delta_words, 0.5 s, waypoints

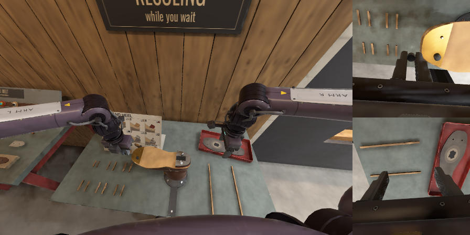R 218 490 268, 0 100 0, 10 0 99, 80. L -243 526 259, 0 100 0, 100 0 -10, 13. Base. Camera 800, 0 74 68, 100 0 0

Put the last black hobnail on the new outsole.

R right 1 down 1 L right 56 down 12 away 26 tipaway 0 close 13 B500500500
